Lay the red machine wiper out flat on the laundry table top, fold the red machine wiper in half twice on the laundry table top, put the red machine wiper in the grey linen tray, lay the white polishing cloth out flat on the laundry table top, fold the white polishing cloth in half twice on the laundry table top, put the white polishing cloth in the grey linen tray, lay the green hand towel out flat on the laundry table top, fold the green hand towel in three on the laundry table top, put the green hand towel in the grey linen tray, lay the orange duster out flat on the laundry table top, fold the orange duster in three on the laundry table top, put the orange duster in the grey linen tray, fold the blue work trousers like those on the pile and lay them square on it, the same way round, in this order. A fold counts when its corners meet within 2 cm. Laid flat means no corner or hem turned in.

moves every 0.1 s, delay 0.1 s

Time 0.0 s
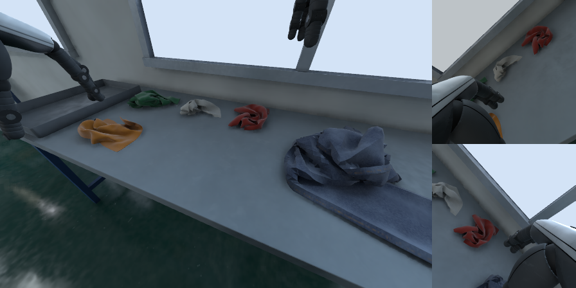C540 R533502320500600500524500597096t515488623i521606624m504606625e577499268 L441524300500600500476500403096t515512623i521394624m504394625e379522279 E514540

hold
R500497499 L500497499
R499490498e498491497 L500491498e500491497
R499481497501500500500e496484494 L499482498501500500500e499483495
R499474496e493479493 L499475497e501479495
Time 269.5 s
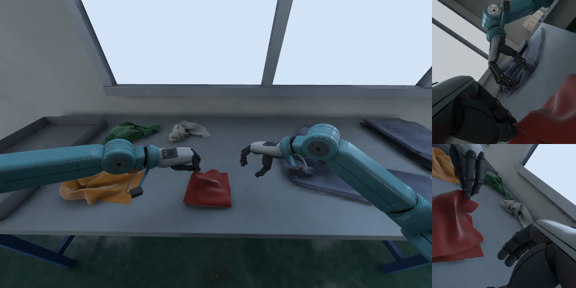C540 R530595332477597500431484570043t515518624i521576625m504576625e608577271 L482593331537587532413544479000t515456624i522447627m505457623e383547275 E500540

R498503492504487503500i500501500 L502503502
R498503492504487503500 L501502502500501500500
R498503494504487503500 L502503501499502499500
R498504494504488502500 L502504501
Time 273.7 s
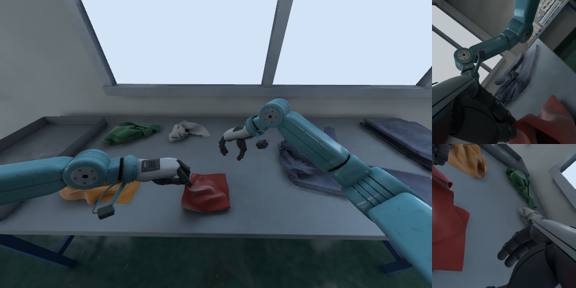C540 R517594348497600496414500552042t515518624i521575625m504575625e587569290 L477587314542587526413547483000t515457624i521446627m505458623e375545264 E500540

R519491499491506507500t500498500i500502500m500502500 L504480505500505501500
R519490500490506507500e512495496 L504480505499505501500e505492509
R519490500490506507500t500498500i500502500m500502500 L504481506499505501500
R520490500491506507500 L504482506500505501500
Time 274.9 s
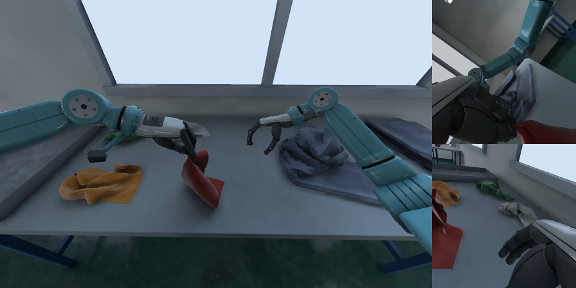C540 R538581346461584463431499572052t515513624i521580625m504580625e598567285 L483561321542589517409542503000t515457624i521446627m505457623e384538276 E500540

R505485502492506510500 L507467507502508500500
R506485502492506510500 L507468505502508500500
R505485501492506510500 L507469505502507499500
R505486501492506510500 L507469505502507499500
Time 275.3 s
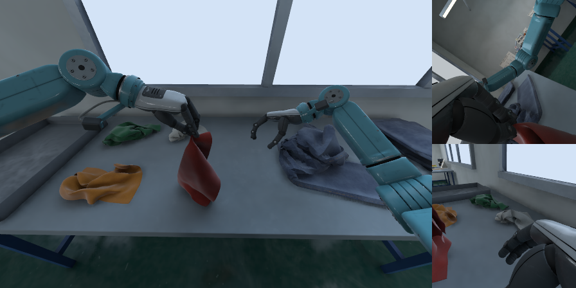C540 R539575346447574458437499577052t515513624i521580625m504580625e599567285 L486549323544589514410542514000t515457624i521446627m505458623e389535281 E500540

R505486501493506510500 L508468505501508500500e519485513
R505486501493506510500 L508467506501508500500e521483513
R505487500492505510500 L508467506502508500500e522484512
R505487500492505510500 L508467506502507499500e523484512
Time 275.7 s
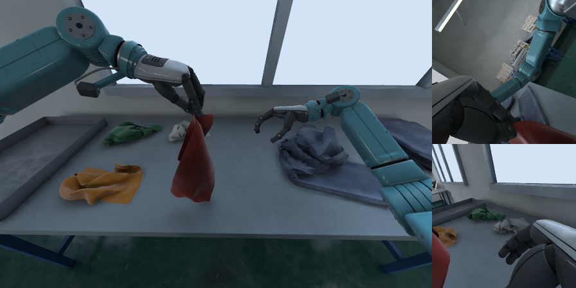C540 R541568347432559456445499583052t515513624i521580625m504580625e600568283 L489534326546588511413542526000t515457624i521446627m505458623e399528288 E500540

R505488500493506510500 L509469506502507499500e523484510
R504492500495504506500 L506481504
hold
L499500500500500500500
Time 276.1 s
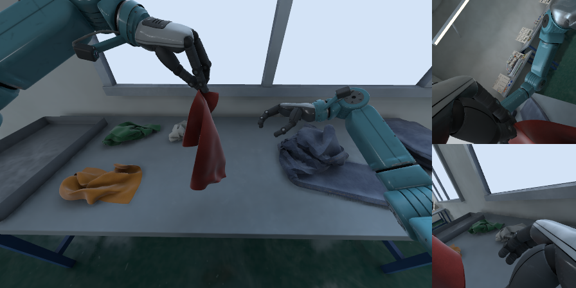C540 R542563347424547456450500587052t515513624i521580625m504580625e601569282 L492524328548588509416542534000t515457624i521446627m505458623e405523290 E500540

hold
hold
hold
hold
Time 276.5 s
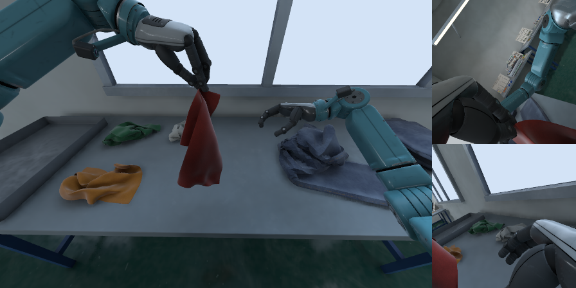C540 R543563347424547456450501587052t515513624i521580625m504580625e602569282 L492524328548588509416542534000t515457624i521446627m505458623e405523290 E500540

L500500500
hold
hold
hold
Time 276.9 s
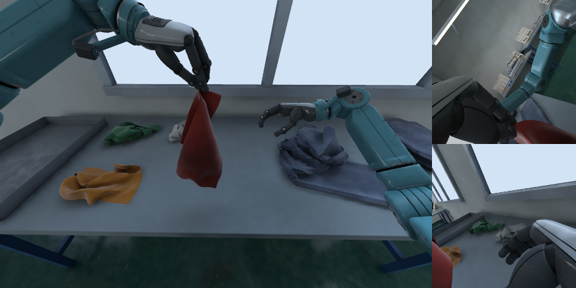C540 R543563347424547456450501587052t515513624i521580625m504580625e602569282 L492524328548588509416542534000t515457624i521446627m505458623e405523290 E500540

hold
hold
hold
hold
